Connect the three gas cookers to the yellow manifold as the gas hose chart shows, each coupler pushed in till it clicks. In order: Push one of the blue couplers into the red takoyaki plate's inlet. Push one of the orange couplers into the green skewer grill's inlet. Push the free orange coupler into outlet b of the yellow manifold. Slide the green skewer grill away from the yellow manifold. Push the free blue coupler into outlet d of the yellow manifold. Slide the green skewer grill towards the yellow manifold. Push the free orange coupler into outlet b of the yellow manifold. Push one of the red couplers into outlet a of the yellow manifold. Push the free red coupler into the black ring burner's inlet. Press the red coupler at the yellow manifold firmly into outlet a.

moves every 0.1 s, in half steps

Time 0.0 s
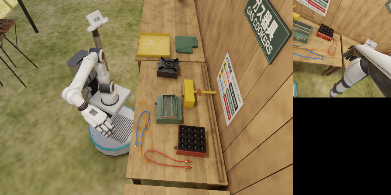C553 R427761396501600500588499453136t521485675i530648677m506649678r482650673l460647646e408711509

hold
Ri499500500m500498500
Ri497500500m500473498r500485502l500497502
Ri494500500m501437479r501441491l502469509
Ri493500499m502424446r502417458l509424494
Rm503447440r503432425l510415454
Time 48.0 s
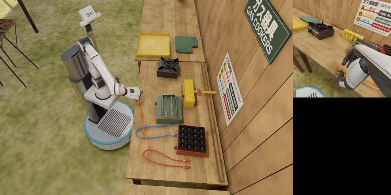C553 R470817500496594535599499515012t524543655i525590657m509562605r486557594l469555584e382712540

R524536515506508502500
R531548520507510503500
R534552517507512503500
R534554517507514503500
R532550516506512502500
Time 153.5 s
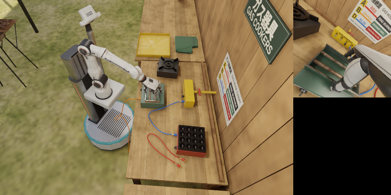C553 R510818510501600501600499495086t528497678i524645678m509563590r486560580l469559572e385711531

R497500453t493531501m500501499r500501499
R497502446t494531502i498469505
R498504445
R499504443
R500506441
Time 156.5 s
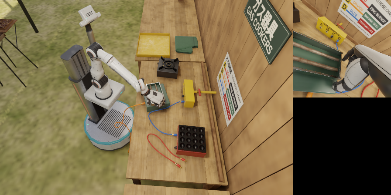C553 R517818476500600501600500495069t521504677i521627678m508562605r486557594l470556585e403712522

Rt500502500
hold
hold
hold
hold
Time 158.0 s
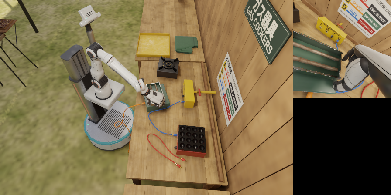C553 R517818476500600501600500495067t521506677i521627678m508562605r486557594l470556585e403712522

R484476497t500501500i500499500
R486458498t500504500i500498500m500500499l500500499
R491446505500498500500t500502500i500499500m501500500
R492442518500492500500t500502500
R489448530500482500500t500509500i500492500m500500498r500500498l500500498
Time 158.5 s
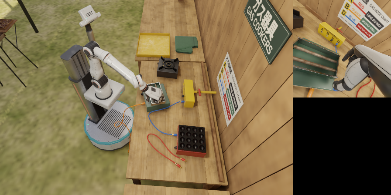C553 R514806479501600501600499499064t522509677i521625678m509562605r486557594l470556584e397711525

R485466544500474500500t500502500i500499500m499500500r500500501l500500501
R483490554502468501500t500504500i500497500m500500501r500500501l500500501
R483502558502464501500t500502500i500498500m500500501r500500501
R484502556502464501500t500510500i501489500m500500497r500501497l501500497
R483500558502464501500t500503500i500498500m500501500r500501500l501500500
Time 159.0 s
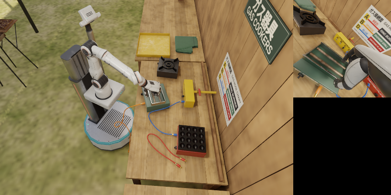C553 R510803494501600500595499530049t522518677i522615678m509562603r486557592l470556583e393711528

R482498556502464501500t500503500i500496500m500500501r500500501
R482498557502464501500t500504500i500495500m500500501r500500501l500500501
R481500559502464501500t500510499i500488499m500500496r500500496l500500497
R482500557504466502500t500501499i500498497m500500501r499500500l500500501
R482498556504466502500t500500495i500499492m500500502r500500501l500500501
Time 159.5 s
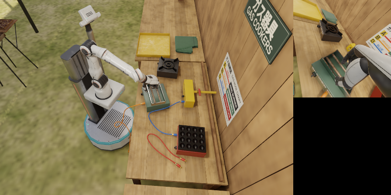C553 R505803510500600500580499559040t522524676i522608676m509562604r486557592l470555584e391710529

R485500555502464501500t500500495i500501498
R485500555502464501500t500507500i500494501m500500497r500500498l500500498
R485500555502464501500t500496504i500500497m500499500r500500501l501500500
R485500555502466501500t500497500i500499491m500500501r500500501
R487500551504470502500t500499492i500501491l500500501
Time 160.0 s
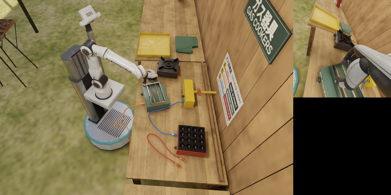C553 R501803525501600500557500582040t522523674i522606667m509562605r486557594l470555584e391710529

R489500545504474502500i500498492
R489500535502478501500t500503491
R491500526502484501500t500504496i500498500
R494498515502490501500t500508498i501494499m500500496r500500497l501500498
Rt500502498i500500499m500500499r499500500l501500500
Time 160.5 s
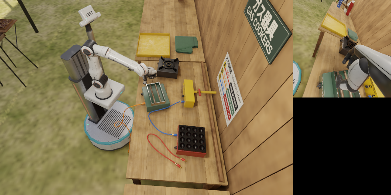C553 R498803532500600500543499590029t522531664i523600662m509562603r486557592l470555583e393711529

Rt500503499i501497498m500500499r500500499l501500499
R501500498t501505498i501495498m500500496r500501496l500501497
R499504497t500498497i500502500m500500502r500500501l500500501
R496524494
R494544489
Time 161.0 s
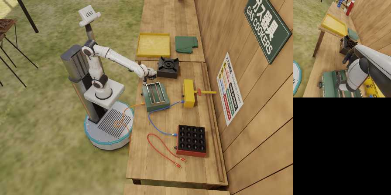C553 R498806531500600501543499590031t522530660i523603661m509562605r486557593l470555584e394711528

R492554488501500503500
R492554488
R494550493
R499542497
R501534498
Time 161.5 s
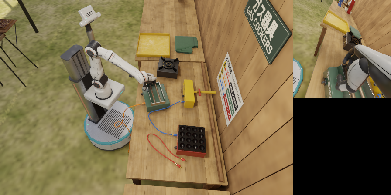C553 R497819529499600501543499590032t522529660i523603661m509562606r486557594l470555585e400711526

R504528495
R508514492
R512504488
R515498480501502498500
R518498473499504497500
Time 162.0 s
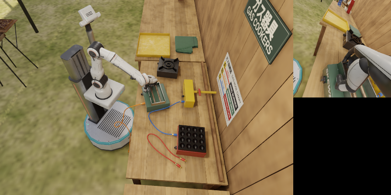C553 R500823527499600502544499590036t524528660i523609662m509562606r486557594l470555585e404712524

R522500464498504499500i499497499
R527502459498504499500i499492498
R532502453t496502499i499489498
R528500456498504499500i498487498
R526500455498506499500t497502499i498486498
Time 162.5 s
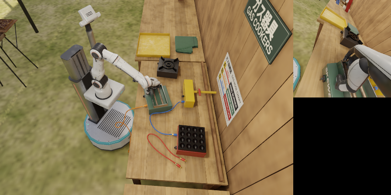C553 R506823519499600502545499589038t524528660i523612662m509562606r486557594l470555585e410713521

R525498457i499484497
R524500456498506499500i499483497
R524500454i500482496
R525500452498506499500i500482496
R524500454i501481496
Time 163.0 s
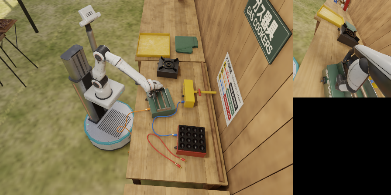C553 R511823511499600502547498588036t523528660i522608662m509562606r486557594l470555585e416715517

R517500466498506499500t499502499i501481495
Ri501482495
Rt498503498i501482494
Ri501482494
Rt497503498i501482494
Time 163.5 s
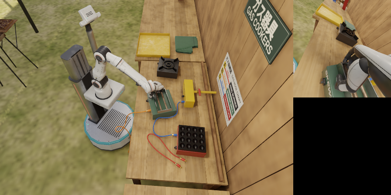C553 R513824509499600502548499587034t525528659i522606661m509562606r486557594l470555585e417715516

Ri501482494
Ri501482494
Rt497504499
Ri502481495
Rt496504499
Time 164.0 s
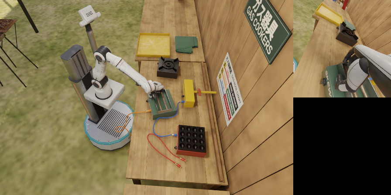C553 R513824509499600502549499587034t524528659i522605661m509562606r486557594l470555585e417715516

hold
Ri501482494
hold
Rt497505498
hold
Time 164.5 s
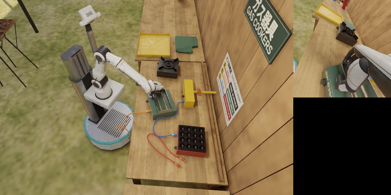C553 R513824509499600502549499587034t524528660i522604661m509562606r486557594l470555585e417715516

hold
Rt496505498
hold
Rt496506498
hold
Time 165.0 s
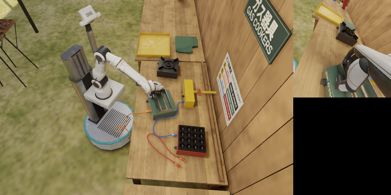C553 R513824509499600502549499587033t524528659i522603661m509562606r486557594l470555585e417715516

hold
hold
hold
Ri501484494
hold
hold
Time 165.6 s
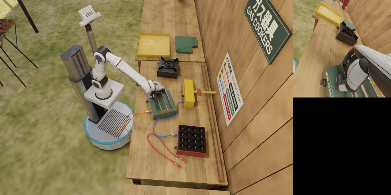C553 R513824508499600502549499587033t523528659i522602661m509562606r486557594l470555585e417715516

Rt496507499
Ri501486495
hold
hold
hold
Rt497508499i501487496
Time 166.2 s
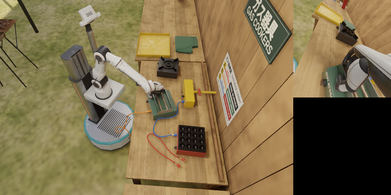C553 R513824508499600502549499587033t522528659i523602660m509562606r486557594l470555585e417715516

Ri500488496
Rt497509498
hold
Ri500489496
hold
Ri500489497
Rt497509498i500490497
hold
Rt497510498
Ri500491497
hold
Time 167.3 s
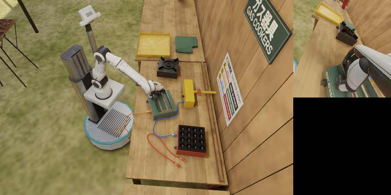C553 R513824508499600502549499587032t522529659i522602660m509562606r486557594l470555585e417715516

hold
Ri500491498
R503498493i499491498
R505498489
R508498486498502499500i499492498
R510498482
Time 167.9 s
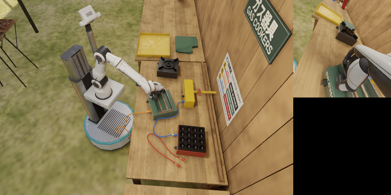C553 R513824508499600502550499587031t522530659i522603661m509562606r486557594l470555585e417715516

R511498479t496507499
R512498477
R498498499t496505499
R497500503498502499500t496504499
Rt496503499
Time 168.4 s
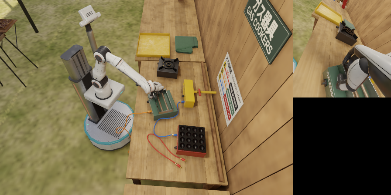C553 R513824507500600501550499587028t521532660i523601660m509562606r486557594l470555585e417715516

Rt498502499
Rt498501499
Ri499495499
Rt499501500
Rt499500500i499496499
R502496494i499497499
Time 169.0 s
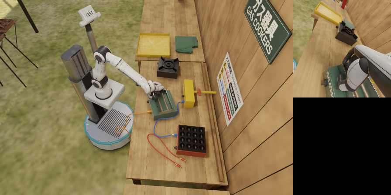C553 R513824508499600502550499587030t521530660i523601660m509562606r486557594l470555585e417715516

R504496491500504500500t498499500i498497500
R507498488t498499500i498498500
R511496485498504499500t499499500i498498500
R512498481498506499500t499499499i498498499
R512498481498506499500t499499500
